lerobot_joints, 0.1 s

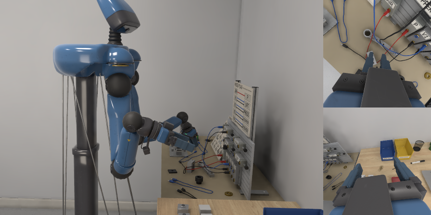R joints 72 9 139 69 -103 -33, 377 -468 447, 92 13 -37, 14 -99 0, 94. L joints 23 2 114 -7 -86 13, 494 421 189, 41 31 -86, 60 -80 0, 24. Torso joints 770. Base. Camera 282 -1645 785, -1 99 -17, 100 1 3
{"right_j1.pos": 71.8, "right_j2.pos": 9.3, "right_j3.pos": 138.5, "right_j4.pos": 69.5, "right_j5.pos": -103.2, "right_j6.pos": -32.8, "right_grip.pos": 100, "left_j1.pos": 23.1, "left_j2.pos": 1.9, "left_j3.pos": 114.4, "left_j4.pos": -7.0, "left_j5.pos": -86.0, "left_j6.pos": 12.7, "left_grip.pos": 25, "t1.pos": 770.4, "forward.pos": 0.0, "left.pos": 0.0, "turn_left.pos": 0.0}

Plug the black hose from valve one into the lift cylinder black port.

{"right_j1.pos": 71.7, "right_j2.pos": 9.3, "right_j3.pos": 138.6, "right_j4.pos": 69.4, "right_j5.pos": -103.2, "right_j6.pos": -32.8, "right_grip.pos": 100, "left_j1.pos": 24.4, "left_j2.pos": 2.4, "left_j3.pos": 111.0, "left_j4.pos": -10.7, "left_j5.pos": -85.4, "left_j6.pos": 20.5, "left_grip.pos": 26, "t1.pos": 770.4, "forward.pos": -0.1, "left.pos": 0.0, "turn_left.pos": 0.0}
